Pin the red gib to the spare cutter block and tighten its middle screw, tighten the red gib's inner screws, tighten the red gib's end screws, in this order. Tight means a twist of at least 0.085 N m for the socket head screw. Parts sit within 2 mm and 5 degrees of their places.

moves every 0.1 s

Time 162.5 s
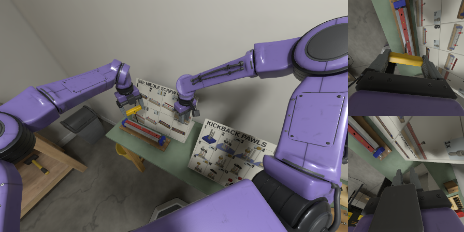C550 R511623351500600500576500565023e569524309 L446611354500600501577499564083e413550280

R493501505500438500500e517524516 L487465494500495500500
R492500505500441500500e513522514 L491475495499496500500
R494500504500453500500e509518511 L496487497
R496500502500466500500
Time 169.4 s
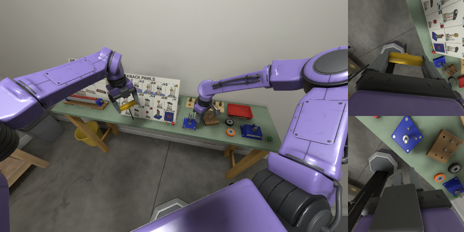C550 R538637362500600500577500564023e587535311 L443603353500600500574500567083e412545276

R546521518500536499500e508507500
R544520524500533499500e505510504
R537515537500526499500e499516511
R529509550501517500500
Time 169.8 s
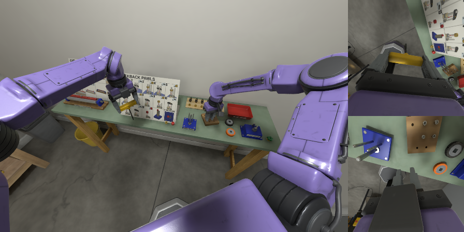C550 R555644371501600499597500525023e589540313 L443603353500600500574500567083e412545276

R521506560501508500500
R515507562
R511520552
R508533538
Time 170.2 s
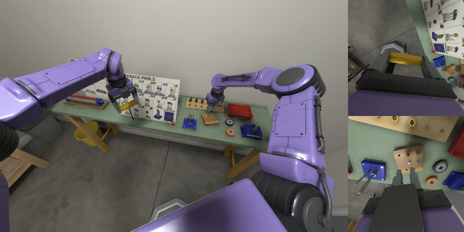C550 R562648392501600499598500518023e582551322 L443603353500600500574500567083e412545276

R504536521
R501529509
R498516502
R498507499
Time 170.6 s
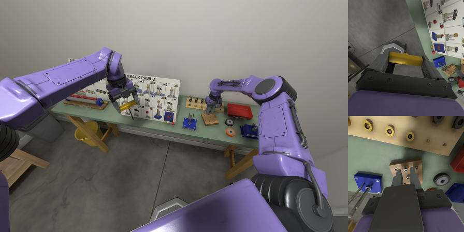C550 R563659397501600499598499518023e577561327 L443603353500600500574500567083e412545276

hold
hold
hold
hold
